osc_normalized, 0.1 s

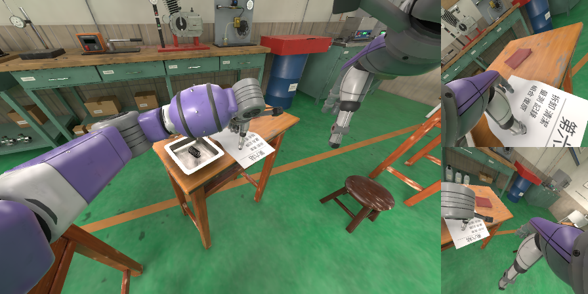R 511 -48 958, 0 0 -100, 100 0 0, 96, tips 15 -12 123, 21 106 124, 4 106 125, -13 107 122. L 636 160 764, 1 0 -100, -86 -51 -1, 53, tips 12 0 124, 15 -92 126, 6 -44 73, -10 -40 65. Head 25 42. Camera 218 36 1099, 68 32 -66, 43 -90 0

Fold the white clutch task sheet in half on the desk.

[0.000, 0.000, 0.000, 0.000, 0.000, 0.000, -1.00, 0.000, 0.000, 0.000, 0.000, 0.000, 0.000, 0.000, 0.000, 0.000, 0.000, 0.000, 0.000, 0.000, 0.000, 0.000, 0.000, 0.000, 0.000, -0.08, 0.000, 0.000, 0.000, 0.000, 0.000, 0.000, 0.000, 0.000, 0.000, 0.000, 0.000, 0.000, 0.000, 0.000]
